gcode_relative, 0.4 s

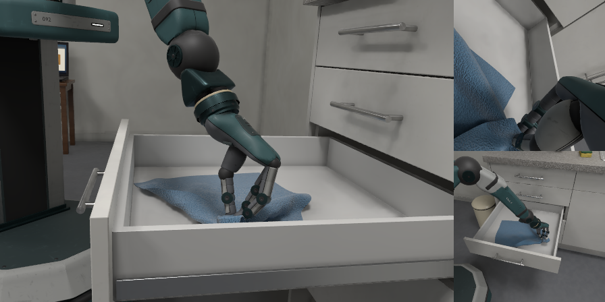R 714 -104 525, 0 -23 -97, 99 15 -3, 0, tips 15 30 124, 20 45 124, 5 45 125. Camera 972 -556 738, -53 82 -23, 83 55 5

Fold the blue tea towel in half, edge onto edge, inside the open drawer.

G91 G1 X-7.6 Y-16.8 Z-23.6 A3.9 B-0.7 C-6.4 S0.0
